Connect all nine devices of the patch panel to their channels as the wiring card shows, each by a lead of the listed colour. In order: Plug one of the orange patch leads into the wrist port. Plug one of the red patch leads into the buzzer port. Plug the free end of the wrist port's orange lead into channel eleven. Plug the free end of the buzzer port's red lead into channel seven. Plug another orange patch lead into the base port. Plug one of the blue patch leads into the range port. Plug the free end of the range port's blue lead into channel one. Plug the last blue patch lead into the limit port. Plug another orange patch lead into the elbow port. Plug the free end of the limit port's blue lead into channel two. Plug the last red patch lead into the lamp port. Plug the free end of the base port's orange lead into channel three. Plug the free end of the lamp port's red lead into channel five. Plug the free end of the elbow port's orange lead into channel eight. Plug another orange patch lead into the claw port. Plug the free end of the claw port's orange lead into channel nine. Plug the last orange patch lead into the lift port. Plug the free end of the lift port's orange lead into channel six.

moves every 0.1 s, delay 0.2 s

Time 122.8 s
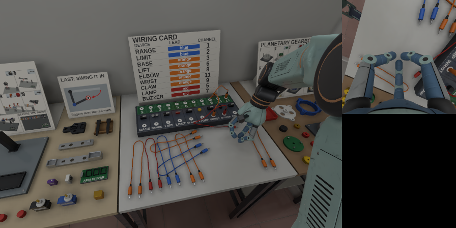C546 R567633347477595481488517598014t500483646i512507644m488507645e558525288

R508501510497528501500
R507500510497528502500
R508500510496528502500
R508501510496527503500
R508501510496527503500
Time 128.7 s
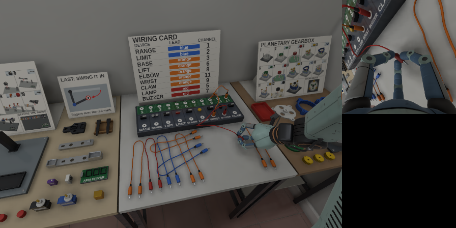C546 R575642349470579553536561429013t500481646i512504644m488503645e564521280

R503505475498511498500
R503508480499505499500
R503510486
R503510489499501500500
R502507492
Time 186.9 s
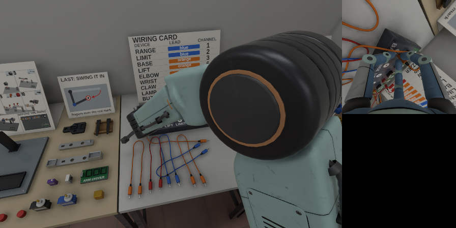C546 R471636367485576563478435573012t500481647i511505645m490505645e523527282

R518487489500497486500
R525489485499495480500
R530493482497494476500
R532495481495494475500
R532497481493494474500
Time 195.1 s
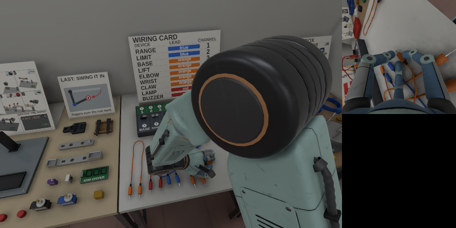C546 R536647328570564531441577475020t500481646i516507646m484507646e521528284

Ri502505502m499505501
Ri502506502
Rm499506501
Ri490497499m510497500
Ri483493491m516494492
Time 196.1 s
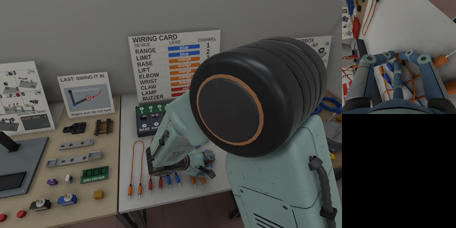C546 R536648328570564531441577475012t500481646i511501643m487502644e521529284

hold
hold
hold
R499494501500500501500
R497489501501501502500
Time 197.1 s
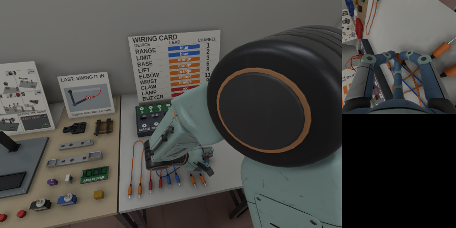C546 R532642330565568534432572486013t500481646i511503644m487504645e524525280

R476493514516509519500
R477493514515510519500
R476493515515511520500
R475493515514511521500
R475493515513511521500
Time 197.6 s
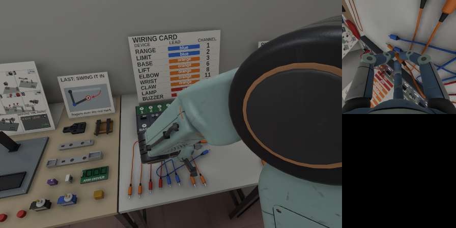C546 R518638338548575546413544519013t500481646i511503644m487504645e527521275

R475493515512511521500
R474492515512512522500
R475492515511512522500
R475493515509512522500
R474493516508512523500
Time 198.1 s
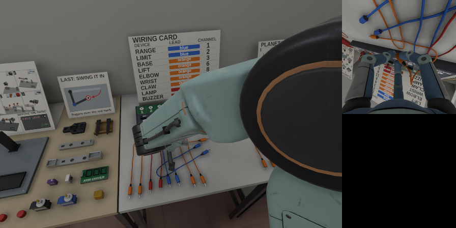C546 R504634347529578556411500546013t500481646i511503644m487504645e529520273

R473493516508512523500
R474493516506513523500
R473492516505513524500
R473492516505512524500
R473493516504512524500
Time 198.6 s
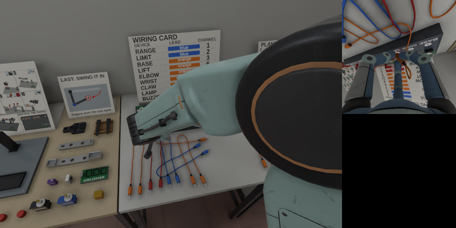C546 R489630356511578562434459563013t500481646i511503644m487504645e528520274

R473493517502512523500
R474494516501512523500
R479500513501509519500
R485506509501506514500
R491511505501504508500
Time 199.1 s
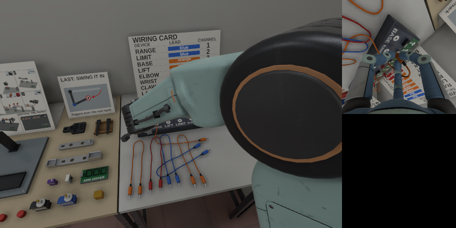C546 R473627366491575566477434572013t500481646i511503644m487504645e525523277

R496513502
R498509501500500501500
hold
hold
hold
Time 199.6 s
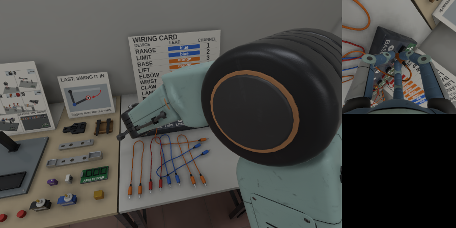C546 R470632367488574567485432572013t500481646i511503644m487504645e523525280

hold
R501503500500500501500
R502506500
R501506500500500501500
R500504501
R500504501
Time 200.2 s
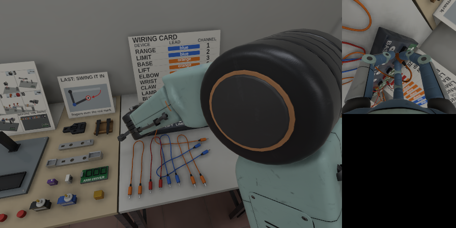C546 R471634367487574567485432572013t500481646i511503644m487504645e523526281

R501503501
R501503500
R500504500
hold
hold
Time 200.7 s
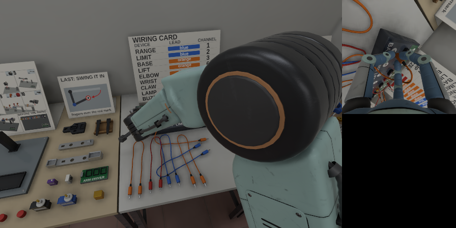C546 R471636367487574566486432572013t500481646i511503644m487504645e522526282

hold
R501503500500500501500
R501505500499500502500
R500506500499500502500
R500506500
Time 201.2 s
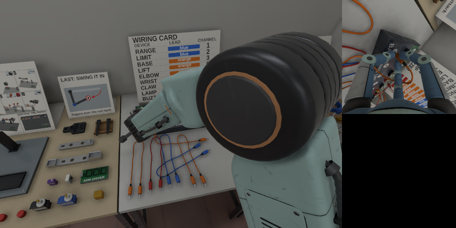C546 R471636367486573567486432572013t500481646i511503644m487505645e522527282

R500505501
Rt500498501
R499504501
hold
hold
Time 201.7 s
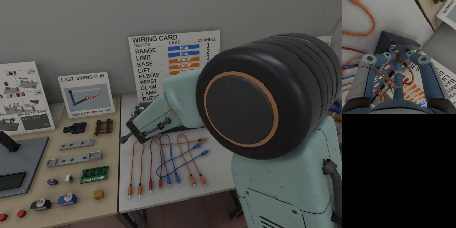C546 R471637367485573566487432572012t500483645i511504644m488505645e522527283

R499502501t500499501i495499498m506499498
R500500501t500499500i499500500m500499500
R499495503t500498500i502501500m498501500
R499489504t500498500
R500489503t500499500
R500494501
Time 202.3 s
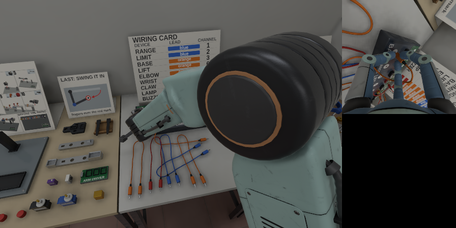C546 R471636368485574566487432573015t500482646i512504644m486505645e522527282

R500498500i502502501m498502500
Rt500499501i504504502m498503501
Ri504504502m497503501
Rt500499501i503504502
Rt500501500i490496499m509496500
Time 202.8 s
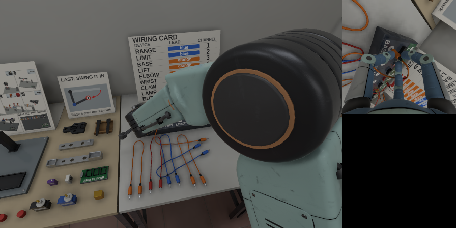C546 R471633368485574566487432573020t500481646i515507645m484508645e523526281

Rt500501500i483491490m517491490
Ri483491490m517491490
Ri484491489m516491489
Ri484493488m516493488
Ri483494488m517494488
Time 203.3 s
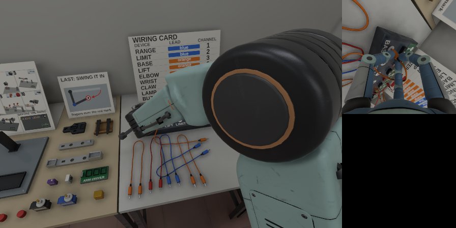C546 R471633368485574566487432573009t500480647i508503642m491503643e523526281

Rt500503499m517495489
Rt500505498
Rt500506498
Rt500508497
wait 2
R499502502
R499505504
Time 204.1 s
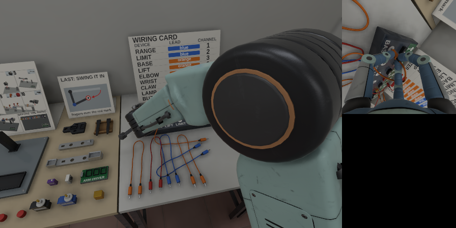C546 R471633368485574566487433573008t500480647i507502642m491503642e523526281

R499508504t500501500
R499510503t500500501
R499511503i484492488m516492489
R499512503t500499502i483492488m516492489
Rt500501501
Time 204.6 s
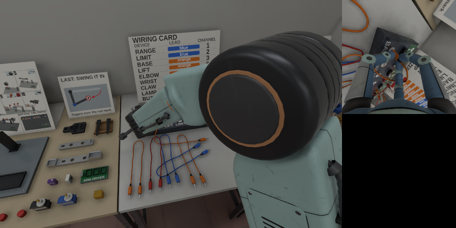C546 R471635369485574566487432572009t500481646i507504642m492505642e522527283

R500506503t500502500
R500502502
R500499501
R500499501
hold
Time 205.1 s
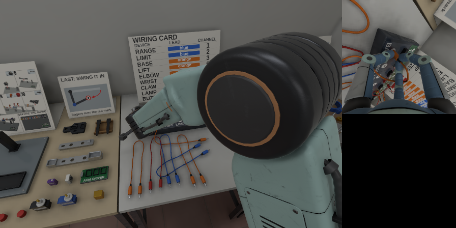C546 R471636369485574566487433573010t500479648i507504641m492505642e522527283

hold
hold
Rt500501498i513509506m488508505
Ri515511507m486510506
Ri517512507m484511506
Ri508505503m493505503
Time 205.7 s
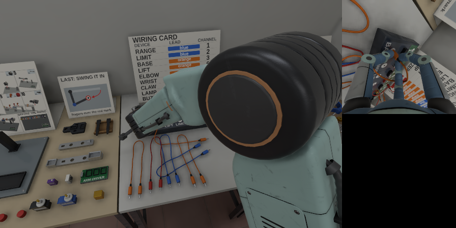C546 R471635369485574566487433573014t500479647i510505643m489506643e523527283

R500497499i500499500m500499500
R501492497i496497499m503498499
R502486493m503498499
R503482489499500499500m503499499
R505483484499502495500
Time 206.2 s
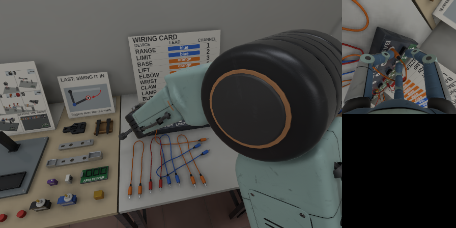C546 R471633368485574566487432573028t500479646i520511647m480511647e523526282

R508487480497504491500t500500501
R510494477494506486500m500499500
R513502476491508481500m499500500
R513507476487508480500
R512508478483508481500
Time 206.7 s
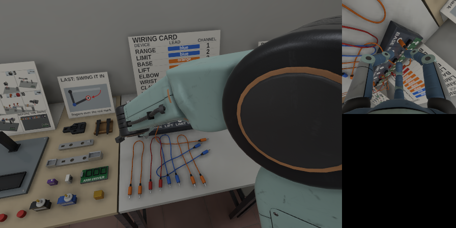C546 R476626358502578562482439577026t500479647i519511647m482510646e526521275

R511508479480509483500
R511508481478509486500
R511507483476508489500
R511507484474507492500
R510506485474507495500
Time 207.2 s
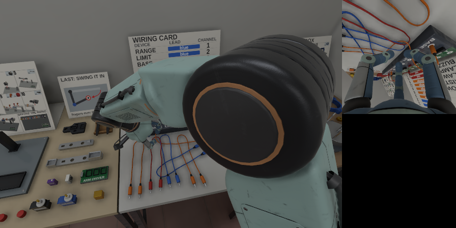C546 R483630345535589529481476595026t500479647i519511647m482510646e518526279

R510506486473507498500
R509506487473506500500
R509506489474505502500
R509506489473505504500
R509506490474505506500
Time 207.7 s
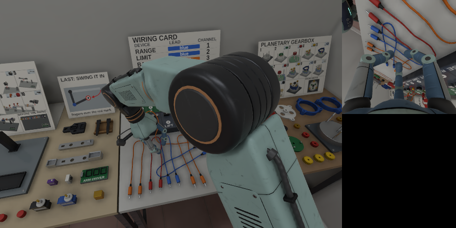C546 R488634335540590480491525596026t500479647i519511647m481511647e515535289

R509506490475505507500
R509506490475505508500
R509507490476505509500
R508509491479504509500
R506512491484503507500
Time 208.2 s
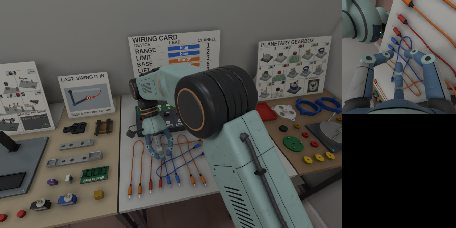C546 R493636328525574437493566574026t500479647i519511647m481511647e517546301

R504514492490502504500
R502512495495501502500
R501506498
hold
hold
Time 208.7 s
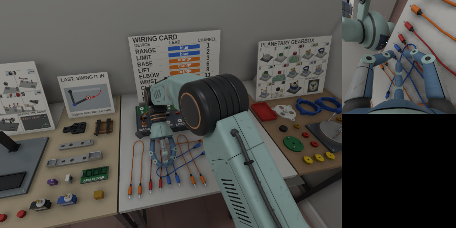C546 R495642324515560422488580559026t500479647i519511647m481511647e519554308

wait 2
R502502491499500499500t500503499i496498498m503499499
R505504481497499499500t500506497i491495496m507496497
R506504478496499499500t500502499i497498499m502499499
R505504480497499499500t500504499i495497498m505497498
R503508486498499500500t500498502i504502502m498501502
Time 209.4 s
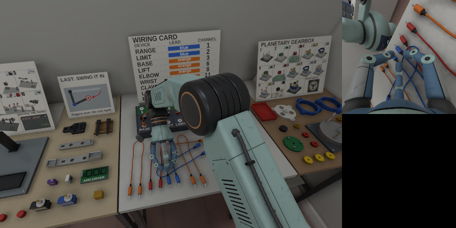C546 R496643320516558420489581557021t500482646i515509646m484510646e519553308

R502511492
R501510496t500497501
R500507498m498501501
R500506498i502504501m498503501
hold
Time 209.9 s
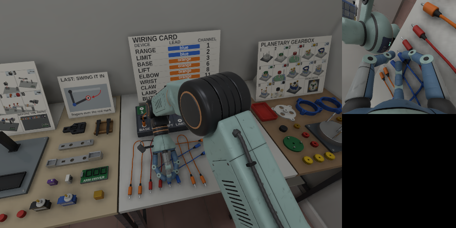C546 R498647313517556419488583555018t500482647i515506645m485507646e518552307

Ri503507502m498506501
R501504498i504508503m498507502
Ri504509503m497508502
Ri504510503
Ri505511504m497509503
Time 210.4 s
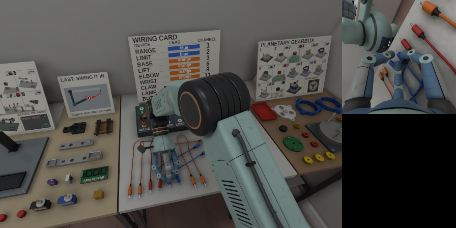C546 R498647313517556419488583555018t500481647i515505645m485505645e518553307

Ri505512504m496510503
Ri491498500m510497499
Ri482493490m517493490
Ri483494490
R500503499i488499492m512498492
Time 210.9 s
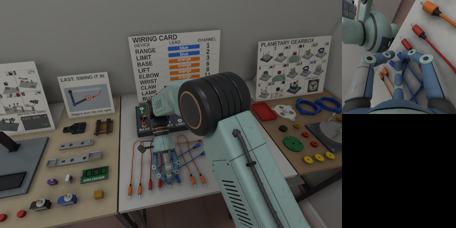C546 R498647313517556419488583555018t500481647i515506646m485506646e518552307

Ri488502495m513502494
Ri489503495
hold
Rm512502495
hold
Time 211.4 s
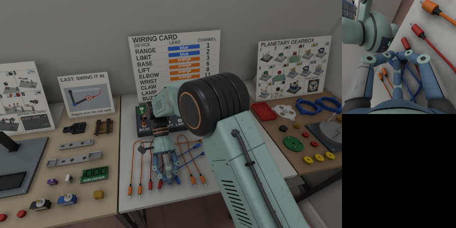C546 R498648313517556419488583555011t500481646i511500643m489500643e518553307

hold
hold
Rt500498500i510510504m490510504
Ri512512504m488512504
Ri513513505m487514505
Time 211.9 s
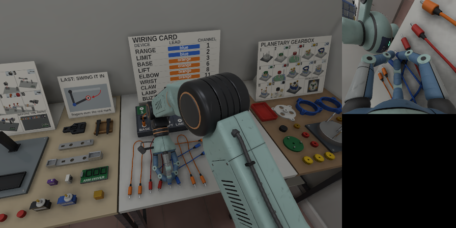C546 R498648313517556419488583555011t500481646i511500643m489501643e518553307

Ri513514505m489513504
R499500502i512514505m490513504
R498495505i511515504m491514504
R497490510i509515503m493513503
R495487517501499500500i506512502
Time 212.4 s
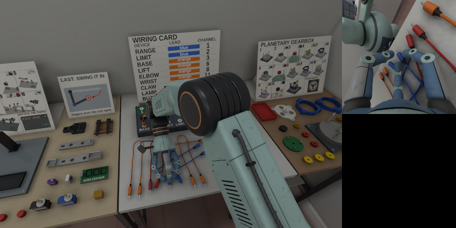C546 R498647313517556419488583555027t500479646i519508646m480509646e518553307

R494489522503498500500i502506501m500504501
R493493525504496501500i496496500m505494499
R494498519503497501500i493491498m507492498
R497500508i493491498m506492498
R500500502i495494498
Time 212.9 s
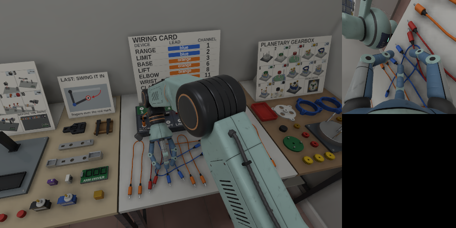C546 R495642324520560422485580558038t500479646i524519649m477517648e517555308

hold
hold
hold
R503502491499500500500t500502499i498498499m503498498
R506504481497500500500t500507497i492495496m509494495
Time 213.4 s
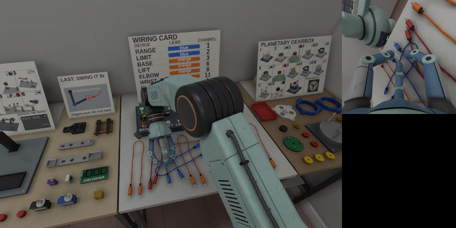C546 R495642325520560423485580558027t500479646i518511646m481511647e517556309

R507504478497501499500t500502499i497498499m504497498
R507505480497501499500t500506497i492495496m509495496
R505508486t500510496i487493493m512493494
R502511492t500511495i487492492m513492493
R501510496t500496503i504502503m496502503
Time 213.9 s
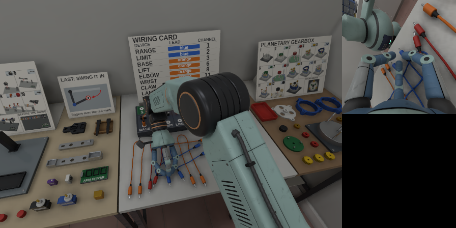C546 R498644315520556420486583555012t500485644i512507643m489506643e518553307

R500507498t500490505i510506506m490507506
R500505499i511509507m490508506
R500504500t500496502i512511508m492507504
Ri508510505
Ri506509503m495505502
